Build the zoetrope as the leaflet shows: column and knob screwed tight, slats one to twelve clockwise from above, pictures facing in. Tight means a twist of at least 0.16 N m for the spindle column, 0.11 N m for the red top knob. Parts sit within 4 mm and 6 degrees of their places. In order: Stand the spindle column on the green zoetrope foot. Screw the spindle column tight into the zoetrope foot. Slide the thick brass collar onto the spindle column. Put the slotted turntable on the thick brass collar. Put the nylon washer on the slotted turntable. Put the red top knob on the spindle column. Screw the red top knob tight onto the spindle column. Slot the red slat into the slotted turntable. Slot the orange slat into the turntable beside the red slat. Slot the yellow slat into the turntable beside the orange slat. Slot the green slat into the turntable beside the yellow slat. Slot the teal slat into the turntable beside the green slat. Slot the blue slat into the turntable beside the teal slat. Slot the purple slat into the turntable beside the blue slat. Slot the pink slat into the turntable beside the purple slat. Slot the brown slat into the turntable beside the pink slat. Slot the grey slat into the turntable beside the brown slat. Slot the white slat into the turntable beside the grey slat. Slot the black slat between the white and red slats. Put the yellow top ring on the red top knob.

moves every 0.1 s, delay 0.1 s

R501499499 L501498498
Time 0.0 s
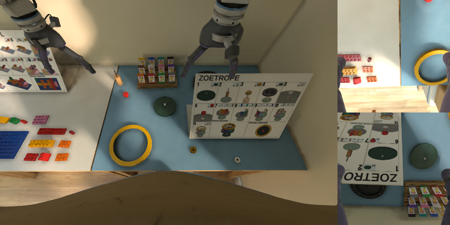C560 R528571322500600500400500500126t500426646i500574647e573493291 L411583339500600500600500500126t500575646i500426647e396504288

R501496498e499503504 L501496498
R501489498e500501506 L501488499e502495503
R502480499e499491504 L501480499e502490504
R502475499e498482501 L501475498e502485504
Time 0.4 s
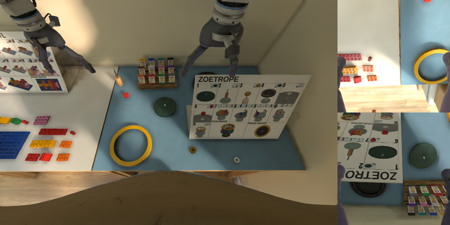C560 R528571322500600500400500500126t500426646i500574647e573496292 L411583339500600500600500500126t500575646i500426647e396505288

R501474498e497477499 L501473498e503482503
R500476498e497478500 L501475498e504481503
R501483498e498483502 L501482498e503483503
R501491499
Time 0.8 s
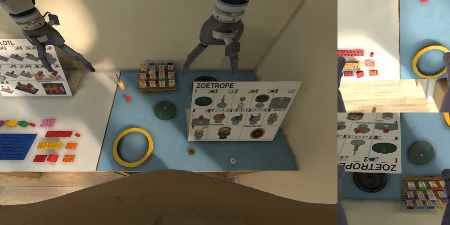C560 R528570323500600500400500500126t500426646i500574647e572497292 L411582340500600500600500500126t500575646i500426647e395507289

hold
hold
hold
L502497498
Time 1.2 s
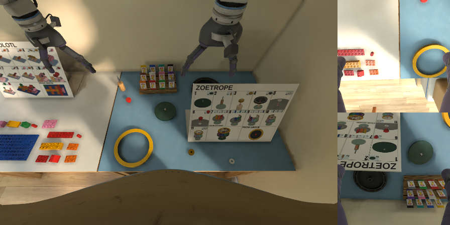C560 R528571323501600500400501500126t500426646i500574647e572496293 L411583340500600500600500500126t500575646i500426647e395507290

R502499498
B499500495
B498501486
B496501475
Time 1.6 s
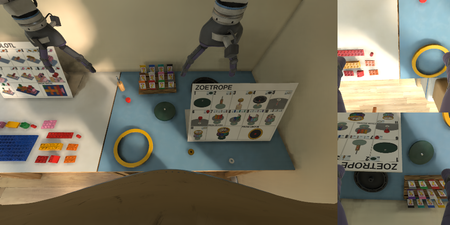C560 R528571323501600500400501500126t500426646i500574647e572496293 L411583340500600500600500500126t500575646i500426647e395507289

B495502464
B493502454
B492503445
B491503437
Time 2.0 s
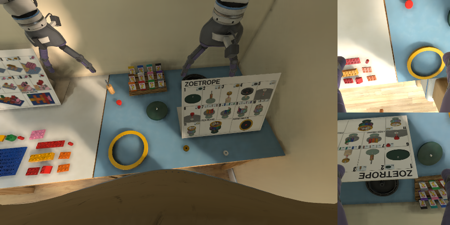C560 R528571323501600500400501500126t500426646i500574647e572496294 L411583340500600500600500500126t500575646i500426647e395507288

B490504430
B489504425
B488504421
B488505418
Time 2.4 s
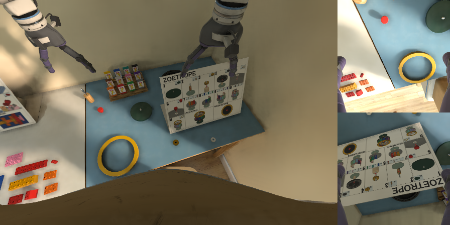C560 R528571323500600500400500500126t500426646i500574647e571496295 L411583340500600500600500500126t500575646i500426647e394507287

B488505419
B488504421
B489504421
B489504425
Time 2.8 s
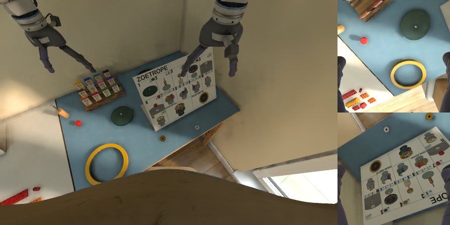C560 R528571323500600500400500500126t500426646i500574647e571496296 L411583340500600500600500500126t500575646i500426647e394507287

B490504432
B491504437
B492503448
B493502456
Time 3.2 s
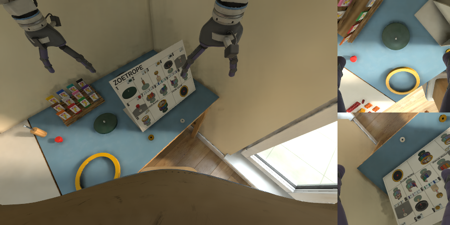C560 R528571323500600500400500500126t500426646i500574647e571496295 L411583340500600500600500500126t500575646i500426647e394507288

B495501466
B497501476
B498501488
hold
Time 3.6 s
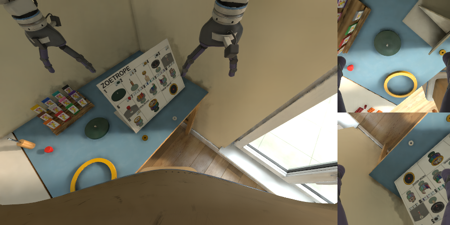C560 R528571323500600500400500500126t500426646i500574647e572496293 L411583340500600500600500500126t500575646i500426647e395507290

hold
hold
hold
L495502495500491500500t500493500i500507500e498500499
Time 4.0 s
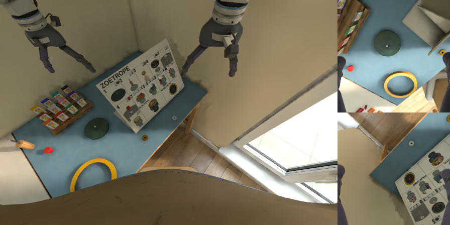C560 R528571323501600500400501500126t500426646i500574647e573496293 L411583340500600500600500500126t500575646i500426647e396507290

L487506491500481500500t500488500i500512500e491498494
L477512485500469500500t500489500i500511500e482498487
L468516480500458500500t500491500i500511500e474505484
L462521477500449500500t500493500i500511500e468515482
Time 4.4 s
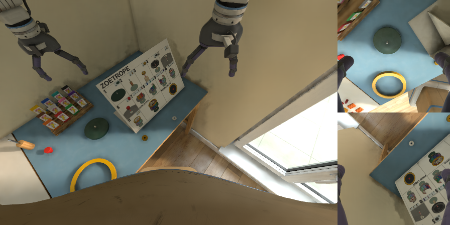C560 R528571323500600500400500500126t500426646i500574647e572496293 L404587336500600500594500533107t500562646i500438647e391506286

L459523476500444501500t500495500i500511500
L459524476500443501500t500495500i500511500
L458523475500442501500t500494500i500511500
L459521475500443501500t500493500i500511500
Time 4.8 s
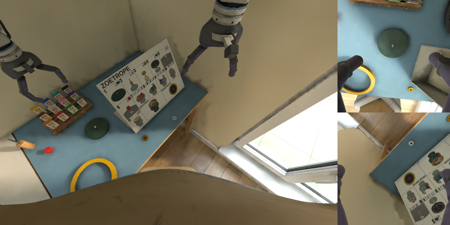C560 R528571323500600500400500500126t500426646i500574647e573496293 L387598327500600500541500591086t500555646i500452647e377514278

L458521475500442501500t500492500i500511500
L458521475500442501500t500492500i500511500
L456522475501441501500t500492500i500505500
L457522475501442501500t500492500i500505500e488515481
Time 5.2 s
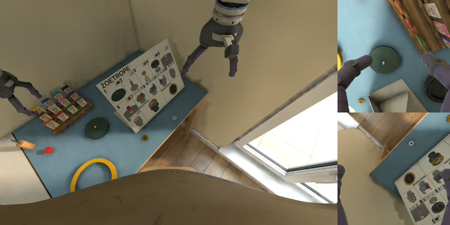C560 R528571323500600500400500500126t500426646i500574647e573496293 L368608317500600500458500591064t500545646i500465647e367523267

L458522475500443500500t500491500e490513483
L458521475500443500500t500497499i500508498
L457521474500442501500t500486497i500523494
L459521474500444501500t500495499i500505499
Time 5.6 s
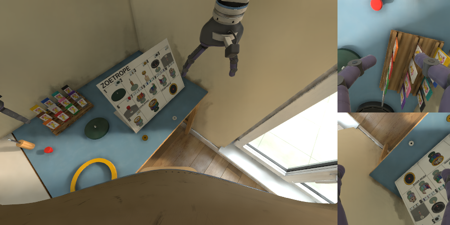C560 R529571323500600500400500500126t500426646i500574647e573496293 L350618307501600499404501529048t500536646i500471646e362529259

L461520476500446501500t500499501i500493502
L467517481500455501500i500487503
L473513484501463501500
L481509488501473501500
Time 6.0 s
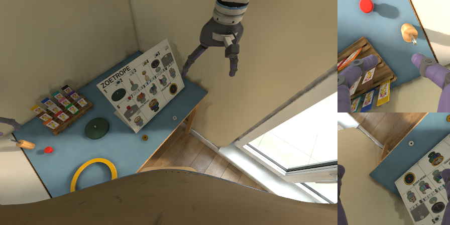C560 R529571323500600500400500500126t500426646i500574647e573496293 L334626299501600499409500458046t500533646i500470647e361535257

L487506491500481501500
L494502495500490501500
hold
hold
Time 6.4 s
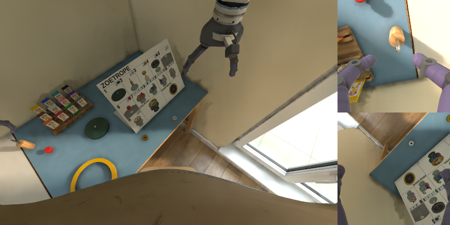C560 R529571323500600500400500500126t500426646i500574647e573496293 L328629296500600500422500437048t500533646i500468647e361537257

hold
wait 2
L503497498
L504496498
hold
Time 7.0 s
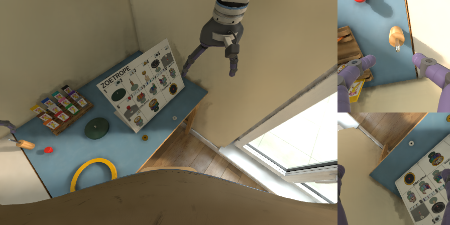C560 R529571323501600500400501500126t500426646i500574647e573496293 L329629296500600500422500438048t500533646i500468647e361537257

hold
hold
L501509497
L500522496
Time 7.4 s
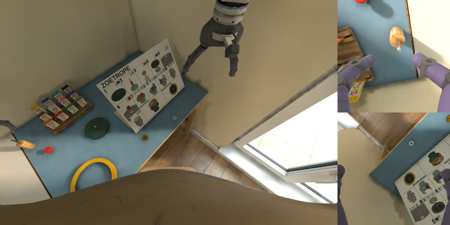C560 R529571323501600500400501500126t500426646i500574647e573496293 L329629296500600500422500438048t500533646i500468647e361537256

L499532495
L499535496
L501531497501501500500
L502522498t500494500i500505500
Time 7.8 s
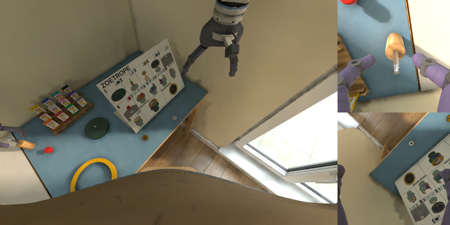C560 R529571323500600500400500500126t500426646i500574647e573496293 L328643294500600499422500438048t500533646i500468647e363544260

L502515499
L501510499t500494500i500505500
L501505499t500494500i500505500
L501501499t500494500i500505500
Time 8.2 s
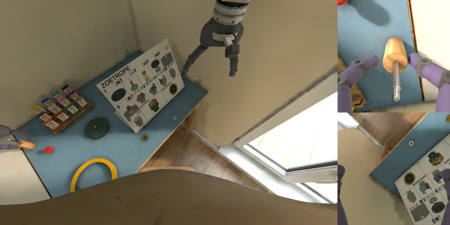C560 R529571323500600500400500500126t500426646i500574647e573496293 L328650294501600500421500438037t500526646i500473647e365549263

Lt500494500i500505500
Lt500494500i500505500
Lt500493498i500509498
Lt500481492i500528488
L502496499t500470484i500544475
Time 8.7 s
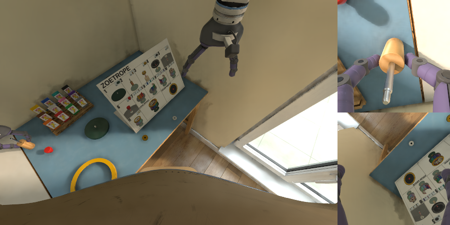C560 R529571323501600500400501500126t500426646i500574647e573496293 L328651294500600500421500438028t500521647i500477647e365550263

L503485498500499500500t500467481i500548469
L505471498500498500500t500467481i500548469
L515461501500495500500
L528459505500491500500t500468482
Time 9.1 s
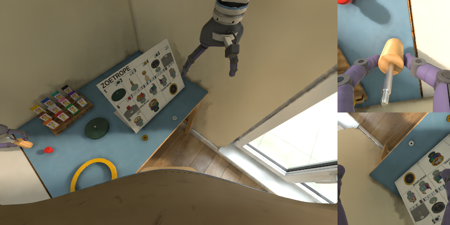C560 R529571323501600500400501500126t500426646i500574647e573496293 L329645294500600500422500437024t500518645i500477646e363546260

L545469511499485499500
L557482516499480499500e499491499
L563488520499478499500e503494509
L565488521500477499500e504496517
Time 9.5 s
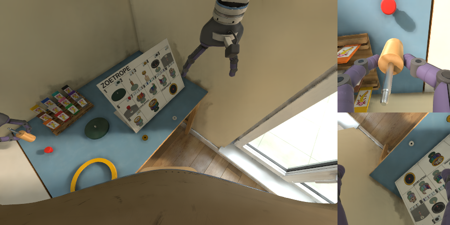C560 R529571323501600500400501500126t500426646i500574647e573497293 L345633299500600500436500423024t500518645i500477646e360538253

L564490519500477499500
L563492516500477499500
L565492518500477499500
L564493519499478499500
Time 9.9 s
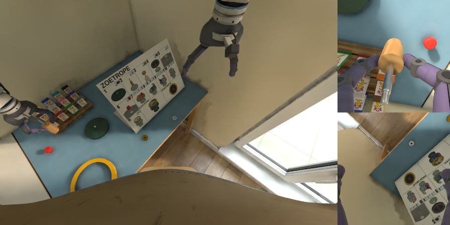C560 R529571323501600500400501500126t500426646i500574647e573496293 L371629307500600501465501406024t500518645i500477646e362537260

L561495520499479499500
L556501518500480499500
L543514512500484499500e522509529
L529525507500489500500e519514521
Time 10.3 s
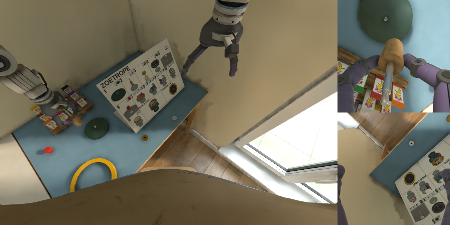C560 R528571323501600500400501500126t500426646i500574647e573496293 L396629316500600500495500400024t500518645i500477646e370539274

L515528502501494500500e513515513
L506524499
L501514498
hold
